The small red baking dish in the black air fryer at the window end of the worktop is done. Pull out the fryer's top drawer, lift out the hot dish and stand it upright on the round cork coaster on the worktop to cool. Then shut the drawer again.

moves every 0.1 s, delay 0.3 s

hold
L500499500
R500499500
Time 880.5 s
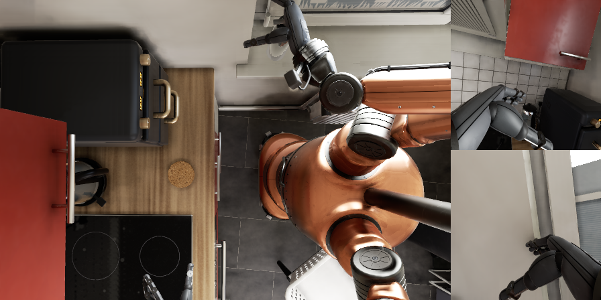C588 R511648318413540529517468593081t513490603i518589604m503590605r489590602e620619275 L466685187472543586595523519081t513510603i518411604m503411605r489410602e559623150

Re502505499 Le503503501
hold
Re503509498 Le505506501
Re503512498 Le507507502
Re503514498 Le508509502
Re503514498 Le508509502
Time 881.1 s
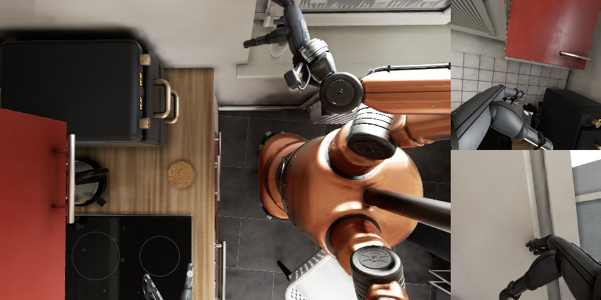C588 R511648318413540529517468593081t513490603i518589604m503590605r489590602e620620275 L466685187472543586595523519081t513510603i518411604m503411605r489410602e560624150

Re503515498 Le508510502
R500499500e503517498 Le509511502
Re502518498 L500498500e510513502
Re502519499 Le510514503
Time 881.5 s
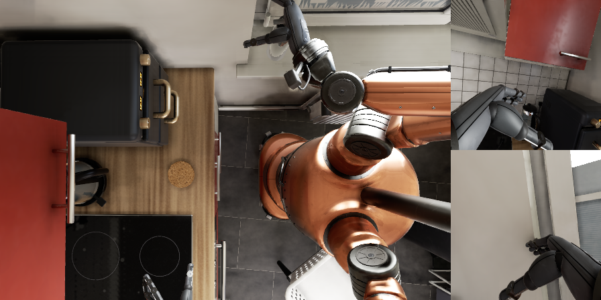C588 R511648318413540529517469593081t513490603i518589604m503590605r489590602e622626274 L466685187472543586595523519081t513510603i518411604m503411605r489410602e563628151

Re502520500 Le510515503
Re501520500 Le510516502
Re500520500 Le510517502
R500499500e500520501 Le509517503
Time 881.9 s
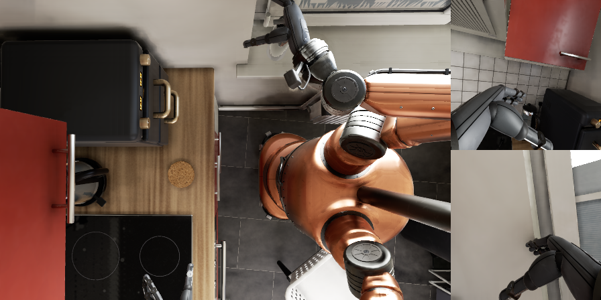C588 R511648318413540529517469593081t513490603i518589604m503590605r489590602e623634273 L466685187472543586595523519081t513510603i518411604m503411605r489410602e567633152

Re499520502 Le509517503
Re499520502 Le508518502
Re498519503 Le508518502
Re498519503 Le507518502
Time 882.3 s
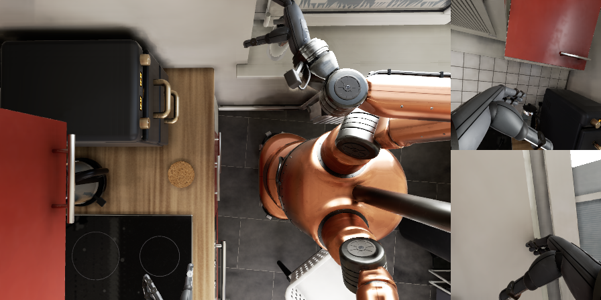C588 R511648318413540529517469593081t513490603i518589604m503590605r489590602e623643274 L466685187472543586595523519081t513510603i518411604m503411605r489410602e571641153

Re497519503 Le506518501
Re496519503 Le506519501
Re496519504 Le506519501
Re496518504 Le505519501
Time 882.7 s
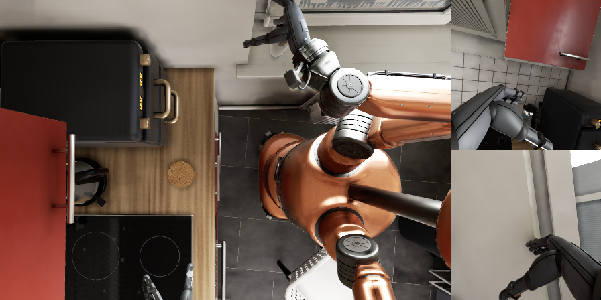C588 R511648318413540529517469593081t513490603i518589604m503590605r489590602e622651275 L466685187472543586595523519081t513510603i518411604m503411605r489410602e575649154

Re495518503 L501500500e504519501
R499500500e494518503 Le504519501
Re494518504 Le503519501
Re494518504 Le502519501
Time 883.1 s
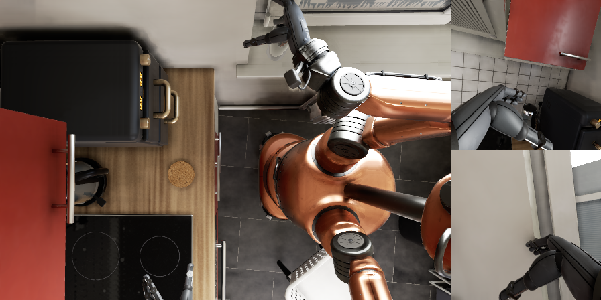C588 R511648318413540529517469593081t513490603i518589604m503590605r489590602e621660276 L466685187472543586595523519081t513510603i518411604m503411605r489410602e577657155

Re494518504 Le502520501
Re494516504 L500500500e501518501
Re495513503 Le500515500
Re495511502 Le500512500
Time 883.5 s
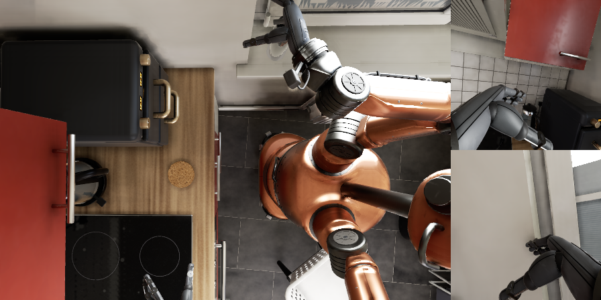C588 R511648318413540529517469593081t513490603i518589604m503590605r489590602e618667278 L466685187473543586595523519081t513510603i518411604m503411605r489410602e578666155

Re496509501 Le500510500
Re497507501 Le500508500
R500501500
Re498505501 L500501500e500505500
